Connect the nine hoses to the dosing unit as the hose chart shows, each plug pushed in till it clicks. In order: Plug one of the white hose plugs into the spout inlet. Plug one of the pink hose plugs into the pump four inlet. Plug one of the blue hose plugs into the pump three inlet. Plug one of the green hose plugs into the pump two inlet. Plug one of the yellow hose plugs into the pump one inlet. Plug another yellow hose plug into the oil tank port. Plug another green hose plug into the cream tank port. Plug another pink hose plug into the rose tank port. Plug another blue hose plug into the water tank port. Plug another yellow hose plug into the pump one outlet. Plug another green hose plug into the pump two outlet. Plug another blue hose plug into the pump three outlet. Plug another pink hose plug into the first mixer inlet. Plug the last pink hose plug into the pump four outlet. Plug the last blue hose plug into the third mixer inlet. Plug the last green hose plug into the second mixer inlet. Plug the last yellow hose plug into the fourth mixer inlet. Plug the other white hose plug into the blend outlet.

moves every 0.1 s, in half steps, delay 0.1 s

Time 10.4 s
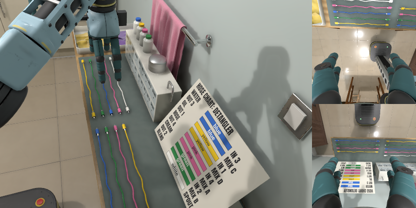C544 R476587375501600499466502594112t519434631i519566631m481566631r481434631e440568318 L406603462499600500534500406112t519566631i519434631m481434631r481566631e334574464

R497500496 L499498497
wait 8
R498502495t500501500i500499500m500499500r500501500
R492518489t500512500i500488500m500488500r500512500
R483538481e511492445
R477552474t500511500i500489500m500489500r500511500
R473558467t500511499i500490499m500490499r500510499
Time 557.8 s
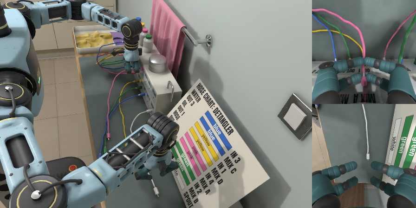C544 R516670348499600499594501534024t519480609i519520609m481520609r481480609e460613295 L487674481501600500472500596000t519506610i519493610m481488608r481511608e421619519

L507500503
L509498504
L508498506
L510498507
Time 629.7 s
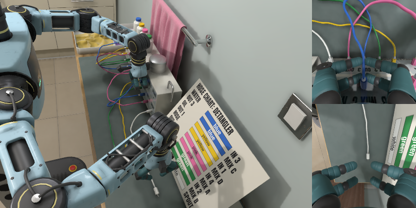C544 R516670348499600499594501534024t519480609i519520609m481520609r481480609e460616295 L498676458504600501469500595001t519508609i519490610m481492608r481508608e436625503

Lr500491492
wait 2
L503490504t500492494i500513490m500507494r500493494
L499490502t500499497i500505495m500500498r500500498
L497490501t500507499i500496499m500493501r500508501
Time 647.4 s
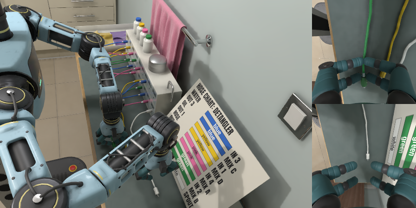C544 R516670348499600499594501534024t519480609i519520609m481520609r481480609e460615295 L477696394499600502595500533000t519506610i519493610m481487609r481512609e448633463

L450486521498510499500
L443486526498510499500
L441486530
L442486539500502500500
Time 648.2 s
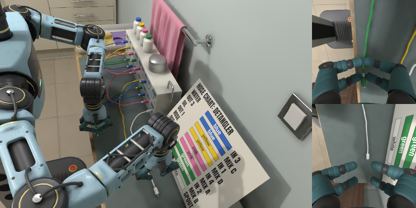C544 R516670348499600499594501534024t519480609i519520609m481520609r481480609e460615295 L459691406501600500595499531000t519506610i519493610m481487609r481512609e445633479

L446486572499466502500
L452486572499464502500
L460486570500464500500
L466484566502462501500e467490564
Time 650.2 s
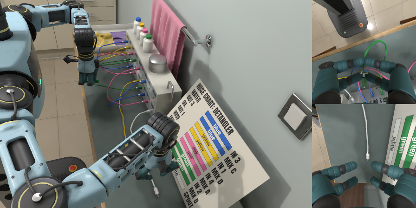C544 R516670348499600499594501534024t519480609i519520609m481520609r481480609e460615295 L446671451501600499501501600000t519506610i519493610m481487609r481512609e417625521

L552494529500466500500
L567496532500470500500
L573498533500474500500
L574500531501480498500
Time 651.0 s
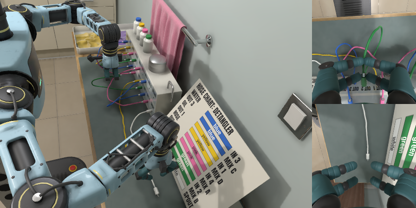C544 R516670348499600499594501534024t519480609i519520609m481520609r481480609e460615295 L468670461500600499474501597000t519506610i519493610m481487609r481512609e419624519

L547518518
L544514514
L540510515
L536506513
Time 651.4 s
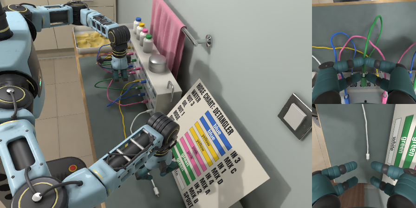C544 R516670348499600499594501534024t519480609i519520609m481520609r481480609e460615295 L477673464500600500473500596000t519506610i519493610m481487609r481512609e422624517

L533502514
L530500512
L528500511
L526500510
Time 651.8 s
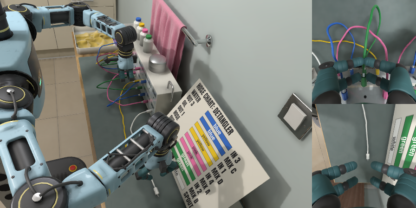C544 R516670348499600499594501534024t519480609i519520609m481520609r481480609e460615295 L483674466500600500473500596000t519506610i519493610m481487609r481512609e425624515

L523498511
L514498507
hold
hold
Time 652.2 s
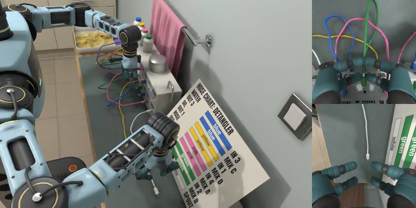C544 R516670348499600499594501534024t519480609i519520609m481520609r481480609e460615295 L487674467500600500473500596000t519506610i519493610m481487609r481512609e426624514

hold
L499500502
L503498504
L506498505
L510498507
L509498509
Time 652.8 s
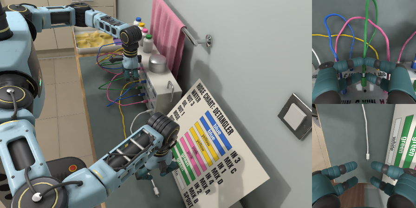C544 R516670348499600499594501534024t519480609i519520609m481520609r481480609e460615295 L488674468501600500473500596000t519506610i519493610m481487609r481512609e427624513

L510498507
L506498505
L505498503
L504498502
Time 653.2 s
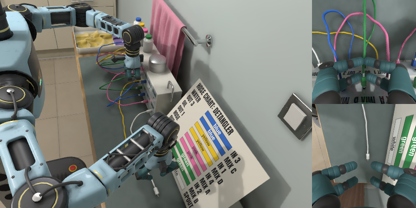C544 R516670348499600499594501534024t519480609i519520609m481520609r481480609e460615295 L490674469501600500473500596000t519506610i519493610m481487609r481512609e428624513

L504498502
hold
L501500503
L503498504
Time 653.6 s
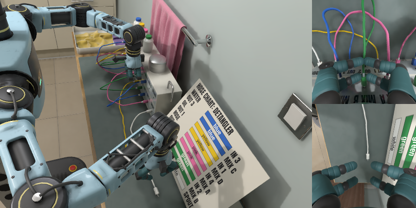C544 R516670348499600499594501534024t519480609i519520609m481520609r481480609e460615295 L491674469501600500473500596000t519506610i519493610m481487609r481512609e428624512

hold
hold
L501500503
L503500504
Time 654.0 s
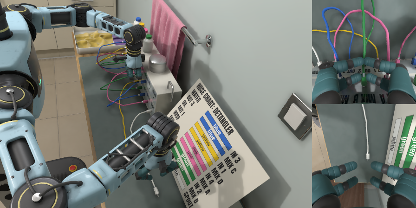C544 R516670348499600499594501534024t519480609i519520609m481520609r481480609e460615295 L491673469501600500473500596000t519506610i519493610m481487609r481512609e428624512

L503500504
L505500504
L497500501
hold
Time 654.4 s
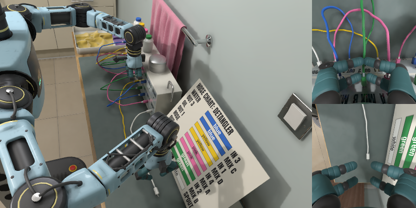C544 R516670348499600499594501534024t519480609i519520609m481520609r481480609e460615295 L491674469501600500473500596000t519506610i519493610m481487609r481512609e428624512

hold
L497498501
hold
hold
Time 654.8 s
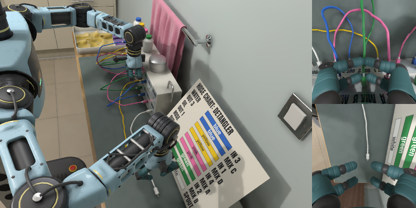C544 R516670348499600499594501534024t519480609i519520609m481520609r481480609e460615295 L491674469501600500473500596000t519506610i519493610m481487609r481512609e428624512

hold
Lt500492494i500511492m500510494r500491494
Lt500490492i500514489m500513491r500488491
L499498502
L502498501r500488491
L504498502
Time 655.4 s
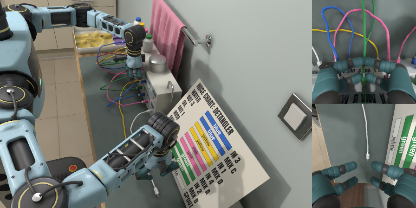C544 R516670348499600499594501534024t519480609i519520609m481520609r481480609e460615295 L491674469501600500473500596000t519506610i519493610m481488608r481511608e428624512

L505498503
L506498505
L506498505
L509500504
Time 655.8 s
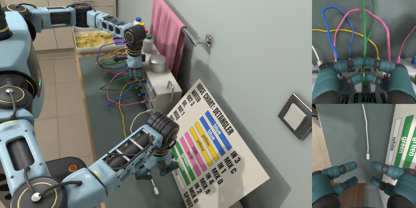C544 R516670348499600499594501534024t519480609i519520609m481520609r481480609e460615295 L492673469501600500473500596000t519506610i519493610m481488608r481511608e429624512

L509500504
L508500506
L508500506i500514488
L508500506
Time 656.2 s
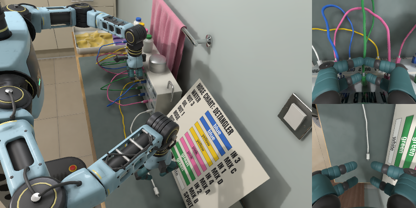C544 R516670348499600499594501534024t519480609i519520609m481520609r481480609e460615295 L492673469501600500473500596000t519506610i519493610m481488608r481511608e429624511

L508500506
L508500506
hold
hold
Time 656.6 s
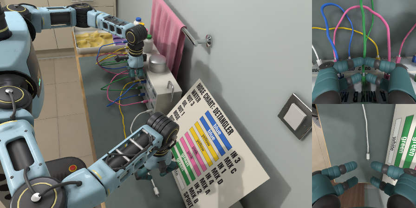C544 R516670348499600499594501534024t519480609i519520609m481520609r481480609e460615295 L493673470501600500473500596000t519506610i519493610m481488608r481511608e429624511

L507500503
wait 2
L501500503m500512491
L497500501
L494500499
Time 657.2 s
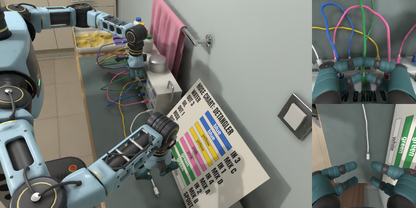C544 R516670348499600499594501534024t519480609i519520609m481520609r481480609e460615295 L493673470501600500473500596000t519506610i519493610m481488608r481511608e429624511

L490500497
L490500497
L490500497
hold
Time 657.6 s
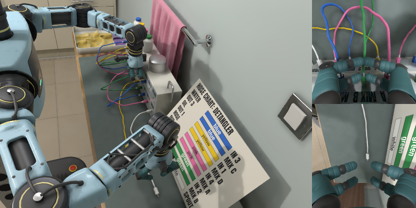C544 R517670348499600499594501534024t519480609i519520609m481520609r481480609e460615295 L493673469501600500473500596000t519506610i519493610m481488608r481511608e429624512

hold
hold
L494500499t500492493i500512490m500511492r500490492
Lt500501496i500502495m500504496r500497496
Lt500509499i500491499m500495500r500505500
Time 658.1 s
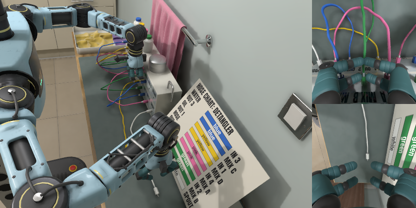C544 R517670348499600499594501534024t519480609i519520609m481520609r481480609e460615294 L493673469501600500473500596000t519506610i519493610m481488608r481511608e429624512

Lt500511500i500487500m500492501r500508501
Lt500513501i500486501m500491501r500508501
Lt500507501i500492501m500494501r500506501
Lt500503500i500497500m500498500r500502501
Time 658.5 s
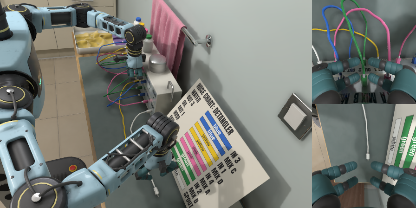C544 R516670348499600499594501534024t519480609i519520609m481520609r481480609e460615294 L492673469501600500473500596018t519517609i519483609m481482609r481518608e429624512

hold
Li500501500
L497498501
hold
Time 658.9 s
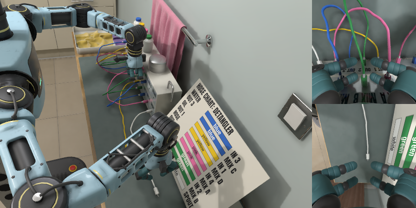C544 R516670348499600499594501534024t519480609i519520609m481520609r481480609e460615295 L492674469501600500473500596024t519520609i519480609m481480609r481520609e429624512

L497496501
L497488501500498500500
L496478500
L496470500
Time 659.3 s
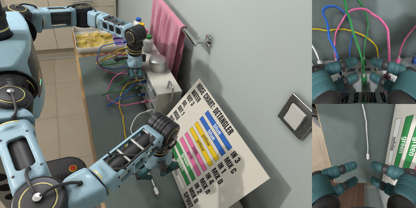C544 R516670348499600499594501534024t519480609i519520609m481520609r481480609e460615295 L492673469501600500473500596023t519520609i519481609m481480609r481520609e429624512

L493468501
L492472498
L492478498
L492484494500502500500
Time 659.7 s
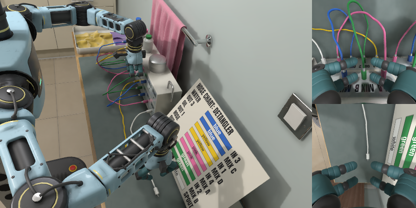C544 R516670348499600499594501534024t519480609i519520609m481520609r481480609e460615295 L491668469501600500472500596023t519520609i519481609m481480609r481520609e429622512

L491486487500506500500
L491488478500510500500
L492488470500516500500
L493488459500522500500
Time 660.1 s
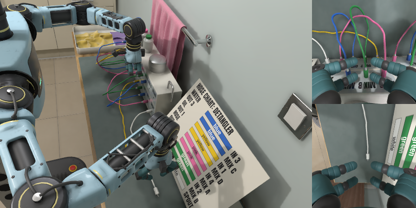C544 R516670348499600499594501534024t519480609i519520609m481520609r481480609e460615295 L490666467501600500475500597023t519520609i519481609m481480609r481520609e429621512

L494488448500528500500
L496488438500534500500
L496490429500540500500
L497494428500542500500
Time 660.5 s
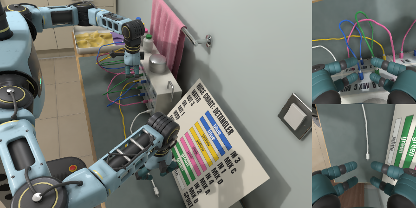C544 R516670348499600499594501534024t519480609i519520609m481520609r481480609e460615295 L490664459501600500490500600023t519520609i519481609m481480609r481520609e433620508

L495496427498542499500
L496500429498542499500e531494457
L498504430498544499500
L498510430500544500500
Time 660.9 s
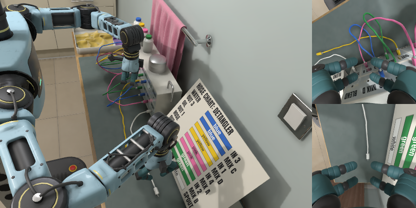C544 R516670348499600499594501534024t519480609i519520609m481520609r481480609e460615295 L490663446501600500515500599023t519520609i519481609m481480609r481520609e438620501

L496514429500544500500
L496518429499546502500
L496522429499546502500
L497524432500548500500
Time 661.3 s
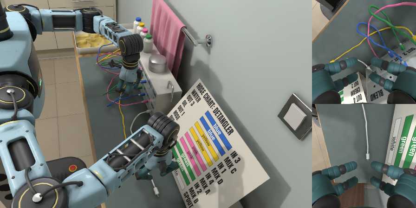C544 R516670348499600499594501534024t519480609i519520609m481520609r481480609e460615295 L490665434500600500541500591023t519520609i519481609m481480609r481520609e443620493

L497528432500546500500
L498530435500546500500
L497530437500544500500
L496530443498542499500
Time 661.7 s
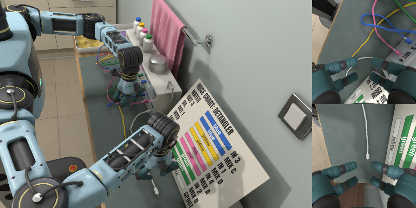C544 R516670348499600499594501534024t519480609i519520609m481520609r481480609e460615295 L490670422499600501564500577023t519520609i519481609m481480609r481520609e447622483

L498530448498540499500
L497530454501538498500
L498530457501536498500
L498530463501532498500
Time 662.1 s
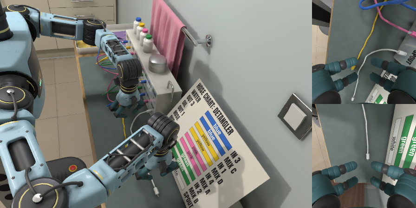C544 R516670348499600499594501534024t519480609i519520609m481520609r481480609e460615295 L490676412499600501581501558023t519520609i519481609m481480609r481520609e449623475

L499532466498530499500
L499532471498526499500
L500532473500524500500
L500530476501522498500
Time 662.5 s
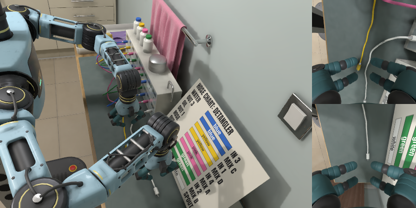C544 R516670348499600499594501534024t519480609i519520609m481520609r481480609e460615295 L490681405499600501591501542023t519520609i519481609m481480609r481520609e449625469

L500530478501522498500
L498528481498520499500
L499526484498516499500e499504479
L500524487498514499500
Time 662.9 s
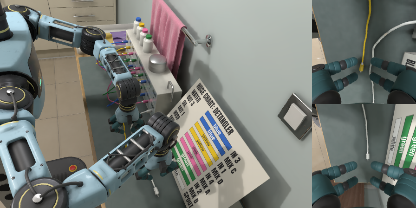C544 R516670348499600499594501534024t519480609i519520609m481520609r481480609e460615295 L491687401499600502595500530023t519520609i519481609m481480609r481520609e449627464

L500524487501514498500
L499522488501514498500
L497520488501512498500
L497512492500508500500
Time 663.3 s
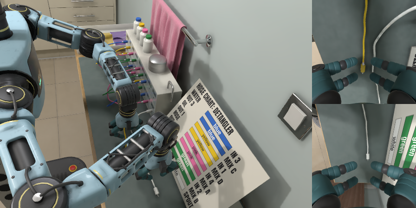C544 R516670348499600499594501534024t519480609i519520609m481520609r481480609e460614295 L491691399499600502598500522023t519520609i519481609m481480609r481520609e449628461

hold
hold
hold
L497500501t500499500i500501500m500501500r500499500
L496504503t500497499i500504498m500504498r500496498
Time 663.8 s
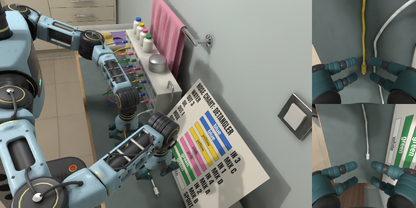C544 R516670348499600499594501534024t519480609i519520609m481520609r481480609e460614295 L491693397499600502598500518023t519520609i519481609m481480609r481520609e448629460

L496508503t500497500i500503500m500503500r500497500
L496512503t500497498i500505497m500505497r500495497
L496512503t500500501i500500501m500499500r500500501
L496512503t500500501m500500501
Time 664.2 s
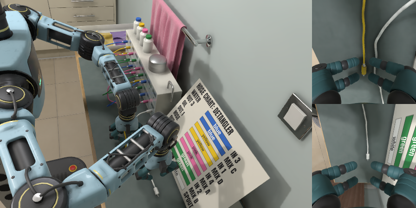C544 R516670348499600499594501534024t519480609i519520609m481520609r481480609e460614295 L491694398499600502598500518016t519516608i519485608m481484607r481516608e448629460

L496512503r500501501
L496514503
L496514503
L498514504
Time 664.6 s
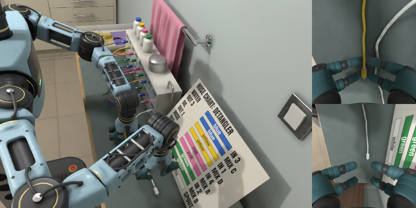C544 R516670348499600499594501534024t519480609i519520609m481520609r481480609e460614295 L491697398499600502598500518017t519517609i519483609m481483609r481517609e448630460

L499514502
L499514502
L497514501
L497512501498500499500
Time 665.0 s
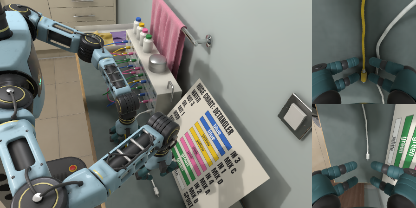C544 R516670348499600499594501534024t519480609i519520609m481520609r481480609e460614295 L491700398499600502598500518017t519517609i519483609m481483609r481516609e448632459

L497510501
L499506502
L499506502
hold
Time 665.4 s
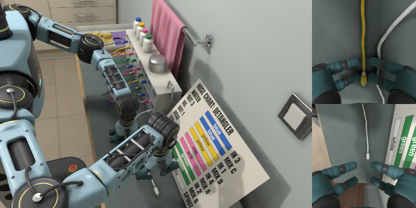C544 R516670348499600499594501534024t519480609i519520609m481520609r481480609e460614295 L491701398499600502598500518017t519517609i519483609m481483609r481516609e447633459

L499504502
hold
L496502503
L496502503
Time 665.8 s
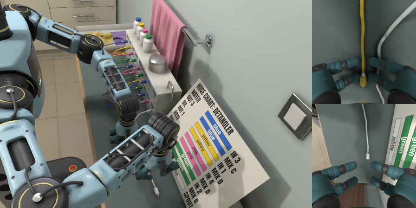C544 R516670348499600499594501534024t519480609i519520609m481520609r481480609e460614295 L491702398499600501598500518017t519517609i519483609m481483609r481516609e447633459

L497504501
L497506501
L497498501
Lm500500501r500501501
hold
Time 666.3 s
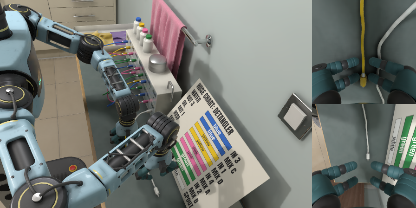C544 R516670348499600499594501534024t519480609i519520609m481520609r481480609e460614295 L491702398500600501598500518017t519517609i519483609m481483608r481516608e447633459

hold
hold
hold
Lt500495500i500505500m500505500r500495500
hold
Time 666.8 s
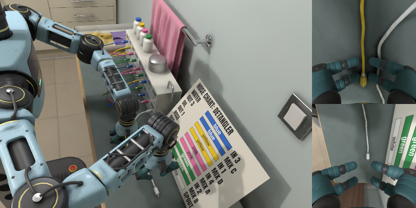C544 R516670348499600499594501534024t519480609i519520609m481520609r481480609e460614295 L491702398499600501598500518017t519517609i519483609m481484609r481517609e447633459

Lt500495500i500505500m500505500r500495500
Lt500495500i500505500m500500499r500500499
Lt500495500i500505500m500499500r500501500
Lt500495500i500505500
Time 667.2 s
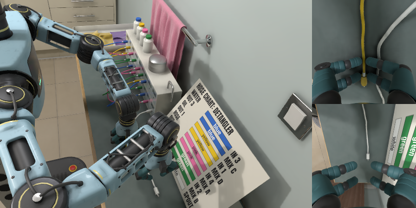C544 R516670348499600499594501534024t519480609i519520609m481520609r481480609e460614295 L491702398499600501598500518004t519510609i519489609m481487609r481514609e447633459

Lt500495500i500505500
L497500501t500494499i500505499
L497502501t500499499i500502499m500501500r500499500
Lt500497497i500504497m500504498r500496498
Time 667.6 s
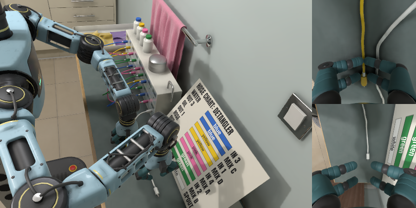C544 R516670348499600499594501534024t519480609i519520609m481520609r481480609e460614295 L491702398500600502598500518000t519507611i519491611m481486609r481515609e447633459

hold
hold
hold
hold
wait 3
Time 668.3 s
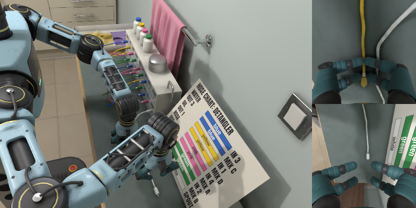C544 R516670348499600499594501534024t519480609i519520609m481520609r481480609e460614295 L491702398500600502598500518000t519507610i519492610m481487609r481513609e447633459

hold
Lt500496498i500505497m500504498r500496498
Lt500495497i500506496
Lm500505497
hold
L495502502
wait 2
L497502501
